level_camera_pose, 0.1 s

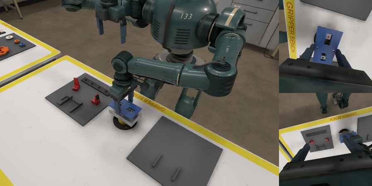R -104 350 713, 0 100 0, 80 0 -59, 110. L -47 561 526, 0 100 -1, -59 -1 -81, 69. Base. Camera 1459, 2 68 73, 100 -3 0
R474588428500600500580500441110 L488640381500600499441499419069 B500500500

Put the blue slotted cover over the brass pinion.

L488641382500600499441499419059
